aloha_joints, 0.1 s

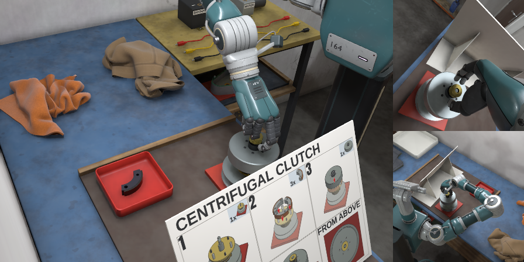R joints 109 41 -111 116 106 -40 -10, 448 17 165, 0 0 -100, 21 98 0, 43, tips 15 18 124, 24 75 125, 6 76 125, -10 40 66, -21 39 60. Torso joints 630. Base. Camera 1017 378 743, -54 -52 -66, -73 68 6
[1.904, 0.712, -1.935, 2.016, 1.846, -0.705, -0.181, 0.44, 0.015, 0.018, 0.124, 0.024, 0.075, 0.125, 0.006, 0.076, 0.125, -0.010, 0.040, 0.066, -0.021, 0.039, 0.060, 0.630, 0.000, 0.000, 0.000]

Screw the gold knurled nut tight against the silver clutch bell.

[1.741, 0.682, -1.755, 1.862, 2.090, -0.945, -0.739, 0.45, 0.015, 0.018, 0.124, 0.024, 0.075, 0.125, 0.006, 0.076, 0.125, -0.010, 0.040, 0.065, -0.021, 0.039, 0.060, 0.630, 0.000, 0.000, 0.000]
